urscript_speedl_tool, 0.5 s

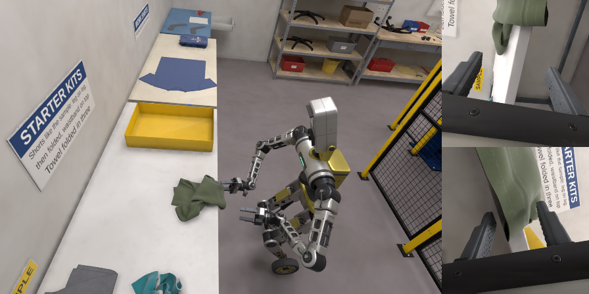R 131 1219 939, -95 -21 -25, 20 -98 5, 53. L 245 1188 730, -97 13 19, 12 99 -2, 80. Base. Camera 2010, 7 68 73, 99 -11 0

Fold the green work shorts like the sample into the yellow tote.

speedl(in_tool([0.000, 0.005, 0.001, 0.00, 0.00, 0.00]), a=5) # right
rq_move(238) # right
speedl(in_tool([0.000, 0.000, 0.000, 0.00, 0.00, 0.00]), a=5) # left
rq_move(68) # left
set_base([0.000, 0.000, 0.000])
